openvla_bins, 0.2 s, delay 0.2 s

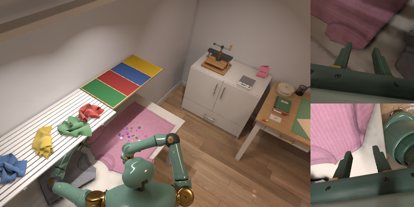R -185 440 1546, -8 71 70, 79 48 -40, 44. L -529 300 1692, 14 19 97, -53 84 -9, 44. Base. Camera 2302, 8 -71 -70

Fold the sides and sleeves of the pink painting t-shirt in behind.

128 128 128 128 128 128 102 128 128 128 128 128 128 103 140 110 135
